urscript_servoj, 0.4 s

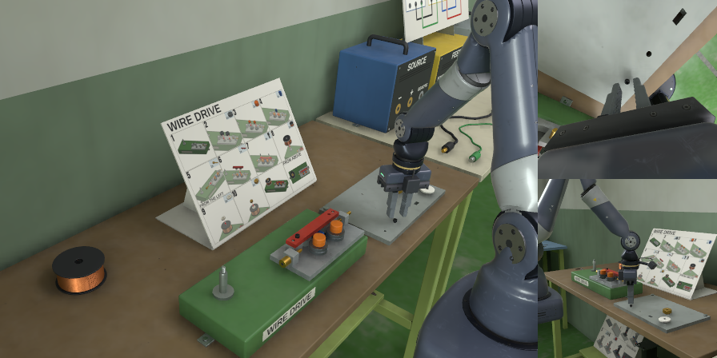R joints 31 36 104 0 39 4, 390 -193 44, 0 0 -100, -57 -82 0, 24. Torso joints 530. Base. Camera -40 824 719, 55 -67 -49, -76 -65 4
servoj([0.5326, 0.6341, 1.8201, 0.0062, 0.6865, 0.0730])
rq_move(200)
set_torso([0.530])
set_base([0.000, 0.000, 0.0000])

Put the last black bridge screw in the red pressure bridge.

servoj([0.5341, 0.6816, 1.8221, 0.0068, 0.6377, 0.0709])
